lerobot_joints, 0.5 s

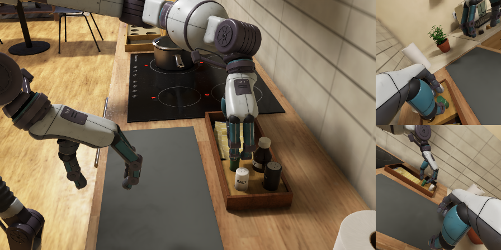R joints 50 54 -38 135 40 -82 45, 573 -170 1053, 9 3 -100, 96 26 10, 68, tips 21 13 154, 30 102 154, 6 102 154. L joints 85 34 -72 81 93 -57 -32, 796 45 1007, 2 -6 -100, -34 94 -6, 28, tips 21 -34 154, 30 -82 154, 6 -82 155. Torso joints 530. Base. Camera 840 -619 1483, -19 82 -53, 97 23 0
{"right_j1.pos": 50.4, "right_j2.pos": 53.5, "right_j3.pos": -38.5, "right_j4.pos": 135.0, "right_j5.pos": 39.5, "right_j6.pos": -81.6, "right_j7.pos": 44.8, "right_grip.pos": 57, "right_thumb_x.pos": 20.8, "right_thumb_y.pos": 13.2, "right_thumb_z.pos": 153.5, "right_index_x.pos": 29.8, "right_index_y.pos": 102.0, "right_index_z.pos": 154.5, "right_middle_x.pos": 5.7, "right_middle_y.pos": 102.1, "right_middle_z.pos": 154.3, "left_j1.pos": 85.2, "left_j2.pos": 34.3, "left_j3.pos": -72.4, "left_j4.pos": 80.9, "left_j5.pos": 93.1, "left_j6.pos": -57.1, "left_j7.pos": -32.3, "left_grip.pos": 24, "left_thumb_x.pos": 21.3, "left_thumb_y.pos": -33.6, "left_thumb_z.pos": 153.7, "left_index_x.pos": 30.4, "left_index_y.pos": -82.4, "left_index_z.pos": 154.4, "left_middle_x.pos": 6.0, "left_middle_y.pos": -82.3, "left_middle_z.pos": 154.7, "t1.pos": 529.5, "forward.pos": 0.0, "left.pos": 0.0, "turn_left.pos": 0.0}

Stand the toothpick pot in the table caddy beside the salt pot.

{"right_j1.pos": 50.4, "right_j2.pos": 53.5, "right_j3.pos": -38.5, "right_j4.pos": 135.0, "right_j5.pos": 39.5, "right_j6.pos": -81.6, "right_j7.pos": 44.8, "right_grip.pos": 58, "right_thumb_x.pos": 21.1, "right_thumb_y.pos": 13.5, "right_thumb_z.pos": 153.1, "right_index_x.pos": 29.8, "right_index_y.pos": 102.2, "right_index_z.pos": 154.5, "right_middle_x.pos": 5.7, "right_middle_y.pos": 102.2, "right_middle_z.pos": 154.3, "left_j1.pos": 87.9, "left_j2.pos": 37.4, "left_j3.pos": -72.7, "left_j4.pos": 87.1, "left_j5.pos": 91.4, "left_j6.pos": -58.1, "left_j7.pos": -24.5, "left_grip.pos": 24, "left_thumb_x.pos": 21.1, "left_thumb_y.pos": -33.8, "left_thumb_z.pos": 153.7, "left_index_x.pos": 30.3, "left_index_y.pos": -82.6, "left_index_z.pos": 154.4, "left_middle_x.pos": 6.0, "left_middle_y.pos": -83.0, "left_middle_z.pos": 154.6, "t1.pos": 529.6, "forward.pos": 0.1, "left.pos": 0.0, "turn_left.pos": 0.0}
